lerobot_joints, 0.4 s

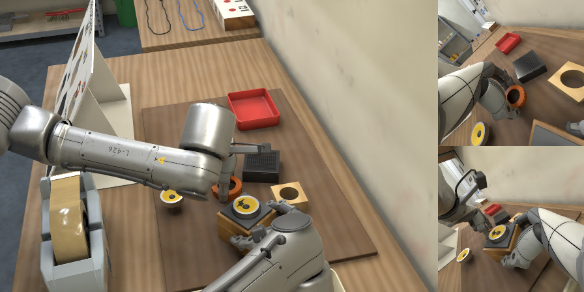R joints 26 3 -28 57 84 -43 -12, 573 107 49, -36 79 -50, 91 41 0, 66, tips 12 10 134, 25 91 136, 6 92 135, -11 92 131. L joints 17 10 -33 74 -19 -90 105, 576 247 29, 1 0 -100, -36 -93 0, 52, tips 13 -15 134, 27 -84 135, 7 -83 135, -11 -46 60. Torso joints 941. Base. Camera 341 -431 668, 25 75 -61, 93 -35 -5
{"right_j1.pos": 26.4, "right_j2.pos": 2.5, "right_j3.pos": -27.9, "right_j4.pos": 56.6, "right_j5.pos": 84.2, "right_j6.pos": -43.3, "right_j7.pos": -12.3, "right_grip.pos": 63, "right_thumb_x.pos": 11.9, "right_thumb_y.pos": 9.6, "right_thumb_z.pos": 133.6, "right_index_x.pos": 24.9, "right_index_y.pos": 91.1, "right_index_z.pos": 135.6, "right_middle_x.pos": 6.5, "right_middle_y.pos": 91.8, "right_middle_z.pos": 135.4, "right_ring_x.pos": -10.8, "right_ring_y.pos": 92.1, "right_ring_z.pos": 131.4, "left_j1.pos": 16.6, "left_j2.pos": 9.6, "left_j3.pos": -33.1, "left_j4.pos": 73.5, "left_j5.pos": -19.0, "left_j6.pos": -90.3, "left_j7.pos": 104.5, "left_grip.pos": 50, "left_thumb_x.pos": 12.8, "left_thumb_y.pos": -15.4, "left_thumb_z.pos": 133.8, "left_index_x.pos": 26.6, "left_index_y.pos": -84.4, "left_index_z.pos": 135.4, "left_middle_x.pos": 6.6, "left_middle_y.pos": -83.4, "left_middle_z.pos": 135.5, "left_ring_x.pos": -10.7, "left_ring_y.pos": -46.2, "left_ring_z.pos": 60.1, "t1.pos": 941.4, "forward.pos": 0.0, "left.pos": 0.0, "turn_left.pos": 0.0}

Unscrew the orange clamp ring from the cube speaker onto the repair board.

{"right_j1.pos": 26.5, "right_j2.pos": 2.4, "right_j3.pos": -27.9, "right_j4.pos": 56.1, "right_j5.pos": 84.2, "right_j6.pos": -43.2, "right_j7.pos": -12.5, "right_grip.pos": 49, "right_thumb_x.pos": 13.9, "right_thumb_y.pos": 54.8, "right_thumb_z.pos": 122.7, "right_index_x.pos": 22.9, "right_index_y.pos": 65.0, "right_index_z.pos": 132.1, "right_middle_x.pos": 6.5, "right_middle_y.pos": 78.0, "right_middle_z.pos": 133.1, "right_ring_x.pos": -10.9, "right_ring_y.pos": 85.2, "right_ring_z.pos": 131.1, "left_j1.pos": 16.6, "left_j2.pos": 9.6, "left_j3.pos": -33.1, "left_j4.pos": 73.5, "left_j5.pos": -18.9, "left_j6.pos": -90.3, "left_j7.pos": 104.5, "left_grip.pos": 60, "left_thumb_x.pos": 11.6, "left_thumb_y.pos": -10.2, "left_thumb_z.pos": 133.9, "left_index_x.pos": 26.5, "left_index_y.pos": -91.6, "left_index_z.pos": 135.5, "left_middle_x.pos": 6.6, "left_middle_y.pos": -90.5, "left_middle_z.pos": 135.2, "left_ring_x.pos": -10.6, "left_ring_y.pos": -45.7, "left_ring_z.pos": 60.2, "t1.pos": 941.2, "forward.pos": 0.0, "left.pos": -0.1, "turn_left.pos": 0.0}
